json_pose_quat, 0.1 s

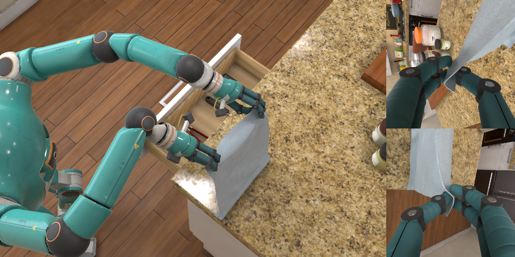R 651 -160 510, 69 -22 -69, 62 -33 71, 0, tips 0 -4 147, 12 6 147, -12 6 148. L 796 -12 490, 78 -31 -55, -54 13 -83, 0, tips 0 5 147, 12 -6 148, -12 -4 148. Camera 581 -570 1591, 3 43 -90, 100 -8 -1
{"right": {"position": [0.651, -0.160, 0.510], "rotation": [0.301, 0.776, 0.495, 0.250], "gripper": 0.000, "thumb": [0.000, -0.004, 0.147], "index": [0.012, 0.006, 0.147], "middle": [-0.012, 0.006, 0.148]}, "left": {"position": [0.796, -0.012, 0.490], "rotation": [0.251, -0.521, 0.710, -0.402], "gripper": 0.000, "thumb": [0.000, 0.005, 0.147], "index": [0.012, -0.006, 0.148], "middle": [-0.012, -0.004, 0.148]}}

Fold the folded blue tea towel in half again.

{"right": {"position": [0.632, -0.141, 0.495], "rotation": [0.299, 0.777, 0.495, 0.249], "thumb": [0.000, 0.009, 0.141], "index": [0.012, -0.004, 0.143], "middle": [-0.012, -0.006, 0.143]}, "left": {"position": [0.780, 0.005, 0.476], "rotation": [0.227, -0.535, 0.727, -0.365], "thumb": [0.000, -0.021, 0.131], "index": [0.012, 0.014, 0.137], "middle": [-0.012, 0.017, 0.137]}}
